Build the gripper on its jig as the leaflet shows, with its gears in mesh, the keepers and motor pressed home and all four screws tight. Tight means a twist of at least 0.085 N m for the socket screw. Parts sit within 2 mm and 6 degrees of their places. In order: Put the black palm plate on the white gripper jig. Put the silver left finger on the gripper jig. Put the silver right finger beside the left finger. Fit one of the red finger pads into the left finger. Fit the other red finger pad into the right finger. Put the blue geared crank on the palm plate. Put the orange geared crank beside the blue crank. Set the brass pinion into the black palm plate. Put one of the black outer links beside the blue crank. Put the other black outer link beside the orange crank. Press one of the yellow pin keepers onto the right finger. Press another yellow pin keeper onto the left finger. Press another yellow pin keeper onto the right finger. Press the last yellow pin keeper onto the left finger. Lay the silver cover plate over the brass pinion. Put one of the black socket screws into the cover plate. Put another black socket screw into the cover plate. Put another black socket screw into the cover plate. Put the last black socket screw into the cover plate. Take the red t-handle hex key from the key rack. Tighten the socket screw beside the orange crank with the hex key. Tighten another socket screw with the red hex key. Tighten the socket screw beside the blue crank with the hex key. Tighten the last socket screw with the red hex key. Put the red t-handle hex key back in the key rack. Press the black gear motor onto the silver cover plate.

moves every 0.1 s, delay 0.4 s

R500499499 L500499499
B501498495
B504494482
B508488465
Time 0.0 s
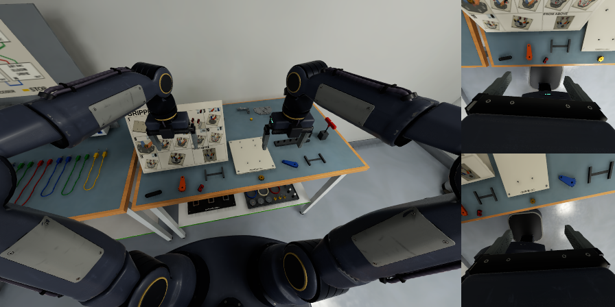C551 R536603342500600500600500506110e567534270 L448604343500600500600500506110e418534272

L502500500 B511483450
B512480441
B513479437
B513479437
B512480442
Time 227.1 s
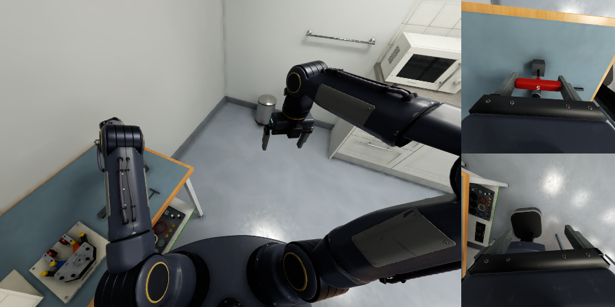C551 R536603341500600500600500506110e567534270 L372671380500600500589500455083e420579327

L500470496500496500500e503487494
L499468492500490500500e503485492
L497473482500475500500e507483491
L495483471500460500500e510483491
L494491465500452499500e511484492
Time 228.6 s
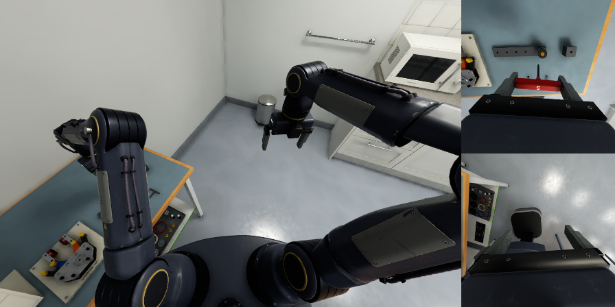C551 R536603342500600500600500506110e567534270 L365649347500600501537499593083e432561318

L493499462500448500500e499508506
L493498461499447499500e497510507
L493498462499447499500e494511507
L493498463500447500500e492511507
L493499463499448500500e490511507
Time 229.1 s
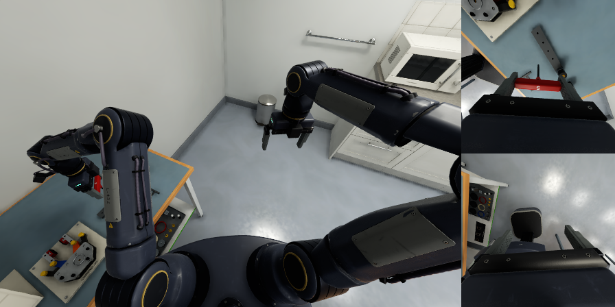C551 R536603342500600500600500506110e567534270 L360649326500600500441500581083e433563320

L494499462499448500500e487512506
L493498462499448500500e485513505
L493498462499448500500e482514504
L493498464499450500500e480513503
L494499468499455500500e481512502
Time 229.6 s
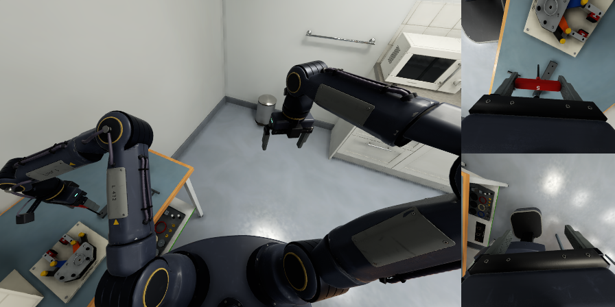C551 R536603342500600500600500506110e567534270 L356648306501600500400501494083e428569323

L496500473500462500500e482511501
L497504477500469500500e485511501
L497508482499476500500e486511501
L498511489499486500500e491510502
L500511494500493501500
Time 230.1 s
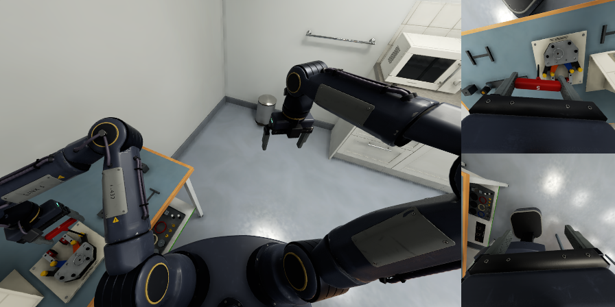C551 R536603342500600500600500506110e567534270 L352648288501600500444501417083e418575325

L501507498
hold
hold
hold
hold
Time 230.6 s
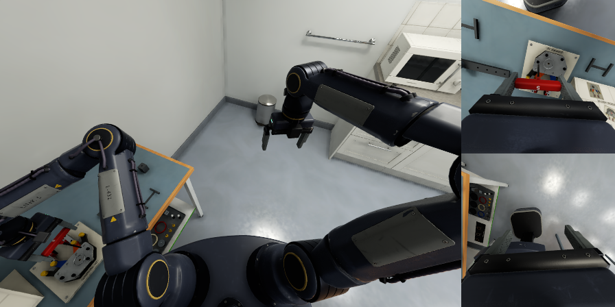C551 R536603342500600500600500506110e567534270 L351653281501600500474500404083e413580325

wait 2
L501507499
L501515500501501500500
L501515500
L501511499500500501500
L501508499500500501500
L501505499
